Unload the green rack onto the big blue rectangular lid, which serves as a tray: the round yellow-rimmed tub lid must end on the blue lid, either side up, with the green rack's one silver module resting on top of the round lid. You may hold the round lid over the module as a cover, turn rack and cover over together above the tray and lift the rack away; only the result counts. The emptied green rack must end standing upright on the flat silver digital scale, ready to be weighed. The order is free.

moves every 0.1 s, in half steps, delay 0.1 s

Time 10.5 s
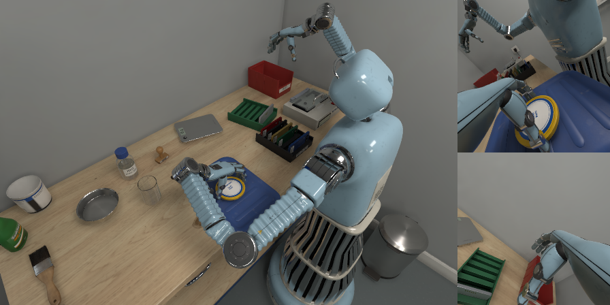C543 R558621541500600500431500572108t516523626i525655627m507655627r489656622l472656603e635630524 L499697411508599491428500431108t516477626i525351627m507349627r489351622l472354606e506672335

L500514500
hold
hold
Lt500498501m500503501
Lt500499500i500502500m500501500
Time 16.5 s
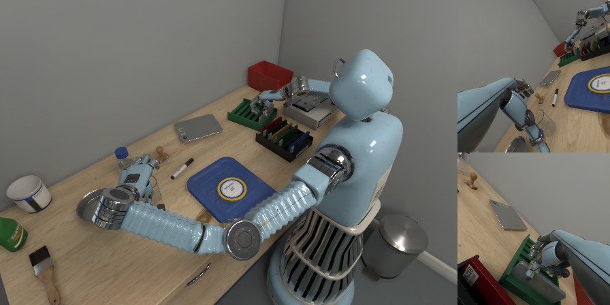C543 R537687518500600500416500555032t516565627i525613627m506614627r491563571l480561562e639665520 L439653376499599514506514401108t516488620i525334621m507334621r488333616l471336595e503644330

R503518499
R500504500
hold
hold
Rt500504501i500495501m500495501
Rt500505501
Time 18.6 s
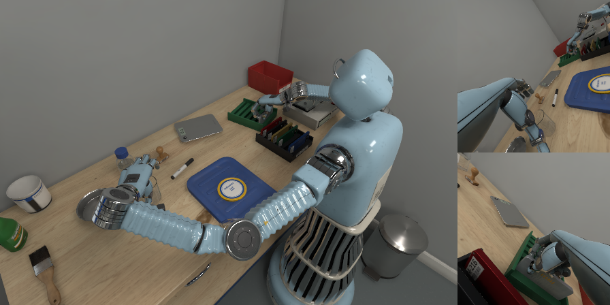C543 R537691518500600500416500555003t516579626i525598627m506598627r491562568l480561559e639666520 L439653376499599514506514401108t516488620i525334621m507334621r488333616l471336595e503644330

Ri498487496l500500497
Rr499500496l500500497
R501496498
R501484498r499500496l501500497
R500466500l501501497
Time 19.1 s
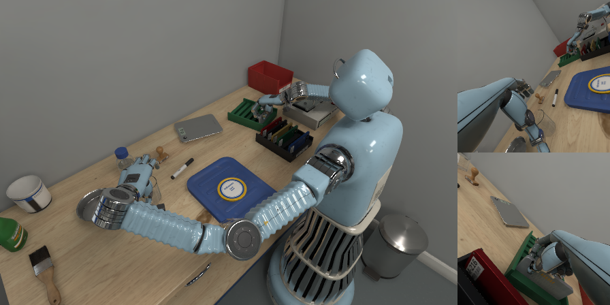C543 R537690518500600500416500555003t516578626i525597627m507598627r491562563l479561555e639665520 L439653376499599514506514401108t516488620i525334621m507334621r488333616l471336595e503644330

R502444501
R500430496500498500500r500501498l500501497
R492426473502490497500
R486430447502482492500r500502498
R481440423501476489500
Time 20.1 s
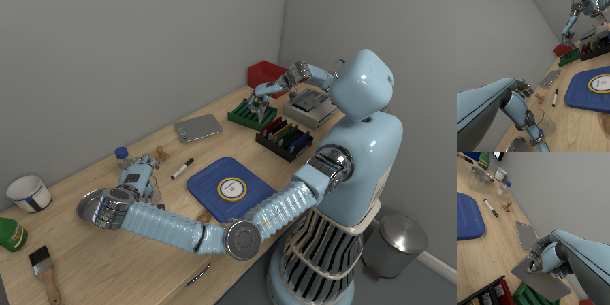C543 R530663489512599506404510524003t516578626i525597627m507598627r490565557l478563550e610647522 L439653376499599513506514401108t516488620i525334621m507334621r488333616l471336595e503644330

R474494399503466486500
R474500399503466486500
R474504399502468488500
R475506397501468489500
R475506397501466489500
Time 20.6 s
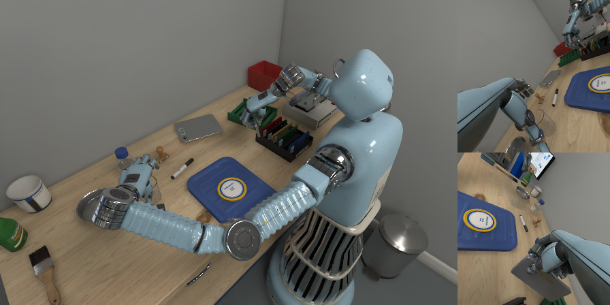C543 R523662461522597514403523494003t516578626i525597627m507598627r490565557l478563550e587641512 L439653376499599513506514401108t516488620i525334621m507334621r488333616l471336595e503644330

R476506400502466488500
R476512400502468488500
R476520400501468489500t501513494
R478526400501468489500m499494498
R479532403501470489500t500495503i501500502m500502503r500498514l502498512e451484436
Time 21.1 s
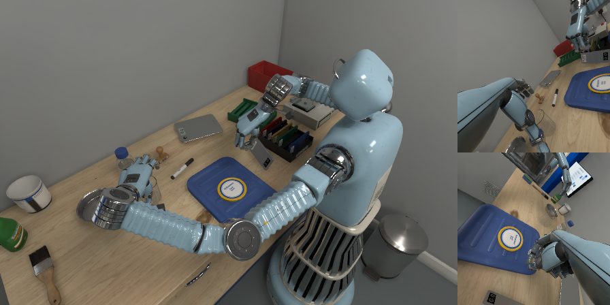C543 R516666433528593525413535465000t516586623i525593626m506591625r490565557l478563550e568638494 L439653376499599513506514401108t516488620i525334621m507334621r488333616l471336595e503644330

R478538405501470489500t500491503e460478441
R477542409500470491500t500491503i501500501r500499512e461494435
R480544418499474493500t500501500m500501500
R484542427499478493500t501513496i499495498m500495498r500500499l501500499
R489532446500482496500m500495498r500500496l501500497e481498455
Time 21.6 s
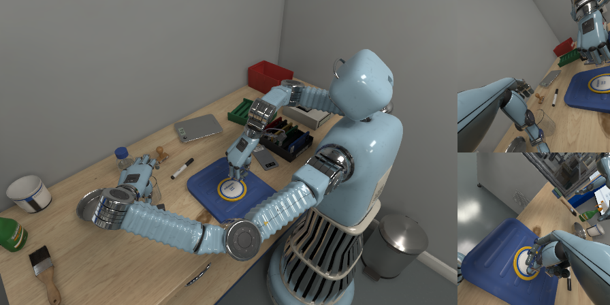C543 R510677408530589535431545444000t516579626i526593627m506593627r490563571l479561562e557637475 L438653376499599513506514401108t516488620i525334621m507334621r488333616l471336595e503644330

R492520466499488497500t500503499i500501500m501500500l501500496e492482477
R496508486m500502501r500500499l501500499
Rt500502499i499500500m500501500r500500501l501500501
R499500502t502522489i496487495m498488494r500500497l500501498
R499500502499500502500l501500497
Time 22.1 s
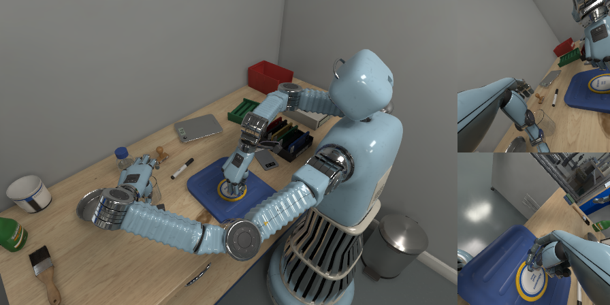C543 R509681401529588538436547439000t516584625i525594627m507593627r491563569l480560560e556634472 L439653376499599514506514401108t516488620i525334621m507334621r488333616l471336595e503644330

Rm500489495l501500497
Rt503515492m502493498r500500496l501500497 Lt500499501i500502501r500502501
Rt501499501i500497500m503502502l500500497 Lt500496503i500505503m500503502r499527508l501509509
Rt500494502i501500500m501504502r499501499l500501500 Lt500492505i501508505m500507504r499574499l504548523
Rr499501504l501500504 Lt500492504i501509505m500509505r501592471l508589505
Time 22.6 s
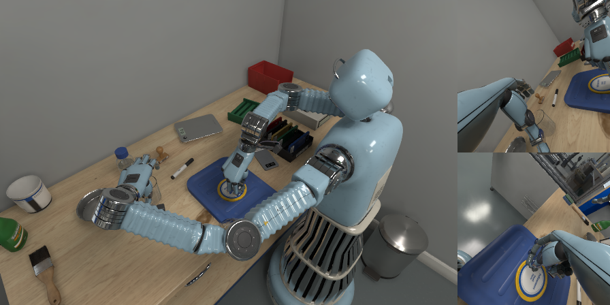C543 R508681401529588537436547439000t517588623i526594628m506589626r491562563l479561555e556635472 L439653376499599514506514401108t516486622i525337623m507335622r488349622l472341600e503644330

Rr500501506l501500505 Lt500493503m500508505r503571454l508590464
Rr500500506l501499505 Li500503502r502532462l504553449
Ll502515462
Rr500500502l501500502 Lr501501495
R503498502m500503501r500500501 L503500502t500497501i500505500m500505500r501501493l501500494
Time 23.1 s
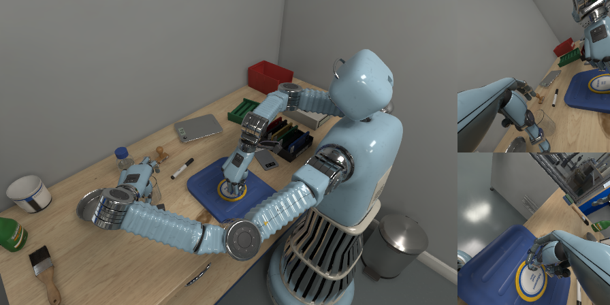C543 R508681401529588537436547439000t518587624i526595628m506590627r491563570l479560561e556635472 L439653376499599514506514401108t516477627i526345627m506345627r490436578l479439566e503644330

R509496512499500502500t498484505i502510503m501515504r500500501 L512502511499504502500t500488500i500512500m500512500l501500497
R519492527496500503500t498460507i504533505m502538506l500500501 L524508523496510503500t500488500i500512500
R533486551493498505500t497446503i500552501m502555500 L542516540494516503500t500490499i500511500m500511500
R546482569492496507500t500453499i499541498m499545498 L558520556494522503500t500497499i500505500m500505500
R553478582490496506500t501470496i497529494m498528495 L569524566493528505500i500503500m500504500
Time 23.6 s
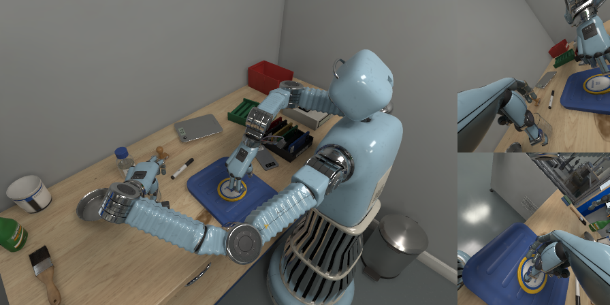C543 R514679409525591534435542436076t515543630i529636633m509636632r491563571l479560563e562637486 L445656382498599510497510401089t517464627i526359627m506359627r491437572l480439562e504649328

R556478589488496505500t501485497i497513496m499512497 L573528571493530505500e503520499
R559478590488496505500 L576530572491530504500t500496499
R562478590490496506500 L577530571491530504500
R560476589490496506500i500501500 L576528572493530505500t500499500i500501500m500501500
R558476590490496506500 L576528572493530505500t500497501i500503501m500503500r499500497l500500498
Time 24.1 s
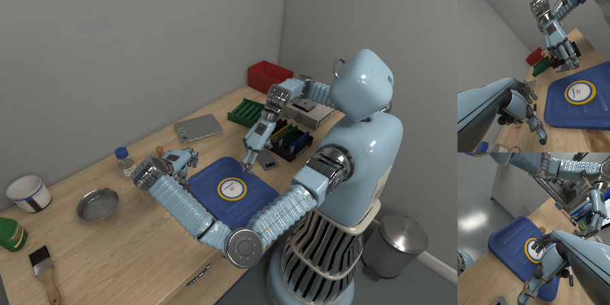C543 R529673433516595525435529430108t516522627i525655627m507655627r491563571l479560563e585644511 L465664402494600502469500405086t516463627i526361627m506361627r491437572l480439562e504654330

R559478590488496505500t500501500 L576530572493530505500t500499500i500501500m500501500r500500499l501500500
R559478590488496505500 L576530572494530503500t500499500i500499500m500499500l500500501e482498524
R558478590490496506500 L576528572494530503500
R558478590490496506500 L575528571493530505500i500499500
R559478590487498507500 L575530571493530505500
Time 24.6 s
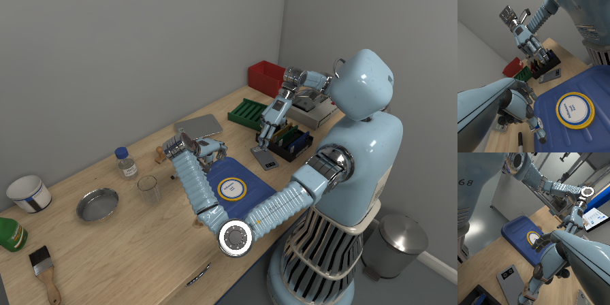C543 R545667457508599514436516425108t516523627i526656627m507655627r491563571l479560563e617651523 L486673421489599495443490418084t516462627i526361628m506361627r491437571l479439562e498653338

R559478590487496507500 L576530572493530505500l501500500
R559478590490496506500 L576528572493530505500
R558478590490496506500 L575528571493530505500
R558478590488496505500 L575530571493530505500r499500500
R558478592487496507500 L575530571493530505500
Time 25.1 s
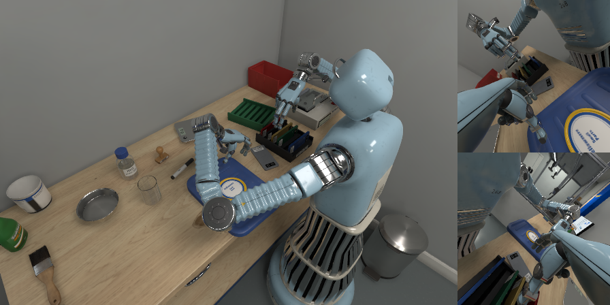C543 R560662479501600504437504422108t516523627i526656627m507655627r491563571l479560563e641654523 L505680439482598491425480437084t516462627i526361628m506361627r491437571l479439562e490656356

R558478592489496508500 L570528567494528503500
R558478590490496506500 L565524559494526503500
R554480583490496506500 L548518545495518504500
R549482576491496504500 L532512529498512503500
R537484557494498503500 L517506514500506500500
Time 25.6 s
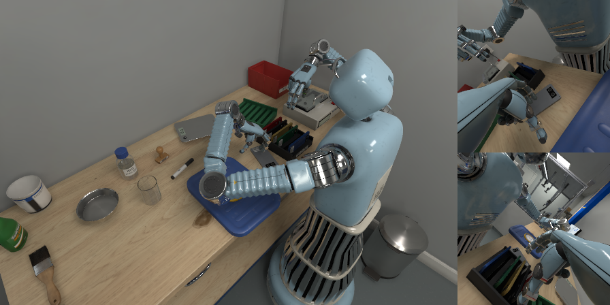C543 R577656505492599492440489420108t516523627i526656627m507655627r491563571l479560563e656655519 L523688457475596488412472461084t516462627i526361628m506361627r490437571l479439562e488662386

R524490539496498503500
R512494520e504490500
hold
hold
hold
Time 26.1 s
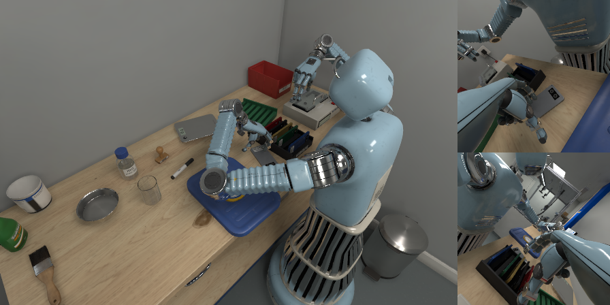C543 R581654512491599489442485420108t516523627i526656627m507655627r491563571l479560563e656654519 L524688458475596489412472462084t516462627i526361628m506361627r490437571l479439562e488663386

Lt500495500i499496499m500494499
hold
Lt500494500m500494499
Lt501494500i500498500m500495499
Lt501494500m500496500
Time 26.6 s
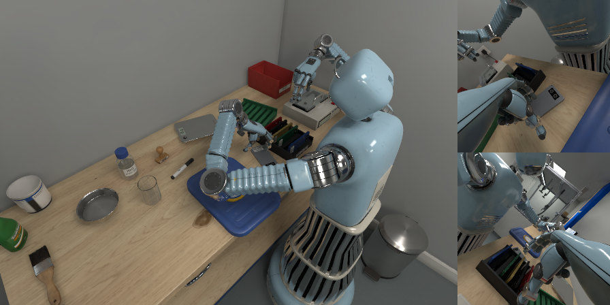C543 R581654513491599489442486420108t516523627i526656627m507655627r491563571l479560563e656654519 L524688458475596489412472462082t517454628i525357627m506354626r490437571l479439562e488663386

Lt501494500i500498500m500497500
Lt501494500m500498501
Lt501494500m500498501
Lt501495500i500498501m500498501
Lm500497501
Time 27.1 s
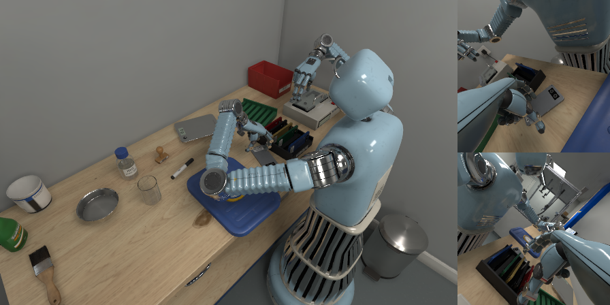C543 R581654513491599489442486420108t516523627i526656627m507655627r491563571l479560563e656654519 L524688458475596489412472462076t518445628i525355627m506350627r490437571l479439562e488663386

Lm500498500
Li500498500
Li500497500
hold
Li500497500
Li500497500
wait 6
L503512499
L503526499
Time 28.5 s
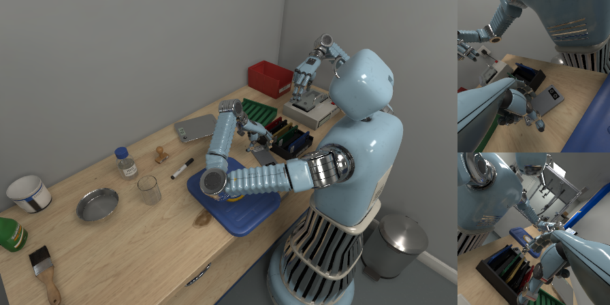C543 R581654513491599489442486420108t516523627i526656627m507655627r491563571l479560563e656654519 L524689458475596489412472462079t519443628i525348628m507348627r490437571l479439562e488663386

L503534499
L503534499
L499528497
L495518497
L486508492
